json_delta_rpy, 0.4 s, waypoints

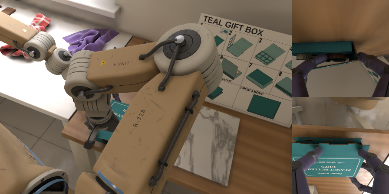R 310 -91 74, 20 4 -98, -19 98 0, 73, tips 0 -45 146, 0 44 146. L 422 -20 27, 12 -78 -61, 99 17 -1, 56, tips 0 40 139, 0 -33 138. Base. Camera 17 -355 710, 58 30 -76, 53 -85 6

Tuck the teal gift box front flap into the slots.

{"right": {"position": {"x": -1.0, "y": -1.8, "z": -6.3}, "rotation": {"roll": -0.1, "pitch": 0.1, "yaw": 0.8}, "thumb": {"thumb_x": 0.0, "thumb_y": 0.6, "thumb_z": 0.1}, "index": {"index_x": 0.0, "index_y": -0.2, "index_z": 0.4}}, "left": {"position": {"x": -1.8, "y": -0.2, "z": -2.4}, "rotation": {"roll": 0.4, "pitch": 0.3, "yaw": 0.0}, "grip": 0.57, "thumb": {"thumb_x": 0.0, "thumb_y": 0.1, "thumb_z": -0.1}, "index": {"index_x": 0.0, "index_y": -15.0, "index_z": 4.5}}}
